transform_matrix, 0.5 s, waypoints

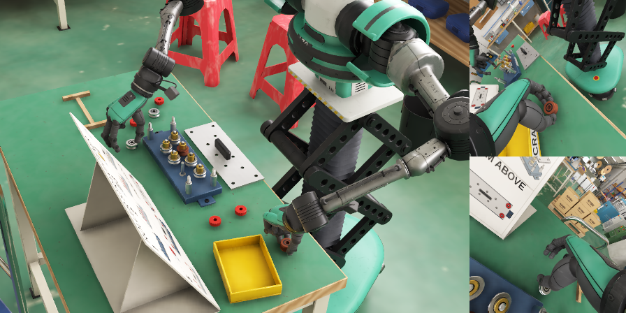R 576 -87 55, 0 0 -100, 100 8 0, 44, tips 15 18 124, 24 76 125, 6 76 125, -10 40 66, -22 39 60. L 372 358 15, 0 0 -100, 17 98 0, 23, tips 15 -27 124, 24 -65 125, 7 -64 125, -10 -43 56, -22 -42 51. Base. Camera 997 1161 1053, -40 -67 -62, -88 48 5
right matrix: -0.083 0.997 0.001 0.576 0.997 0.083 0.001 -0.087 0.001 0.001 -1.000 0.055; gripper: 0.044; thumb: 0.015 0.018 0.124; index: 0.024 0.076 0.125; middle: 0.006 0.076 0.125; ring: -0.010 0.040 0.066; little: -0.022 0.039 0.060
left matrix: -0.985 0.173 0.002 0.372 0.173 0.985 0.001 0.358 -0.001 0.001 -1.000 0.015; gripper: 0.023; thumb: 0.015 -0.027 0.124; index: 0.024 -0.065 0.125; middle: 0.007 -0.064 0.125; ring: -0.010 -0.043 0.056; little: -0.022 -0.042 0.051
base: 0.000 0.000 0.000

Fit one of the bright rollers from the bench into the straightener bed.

right matrix: -0.236 0.972 -0.001 0.571 0.972 0.236 0.000 -0.094 0.000 -0.001 -1.000 0.055; gripper: 0.043; thumb: 0.016 0.018 0.124; middle: 0.006 0.075 0.125; little: -0.021 0.039 0.060
left matrix: -0.985 0.173 0.003 0.372 0.173 0.985 0.002 0.359 -0.002 0.003 -1.000 0.015; gripper: 0.009; index: 0.024 -0.064 0.125; little: -0.021 -0.041 0.052
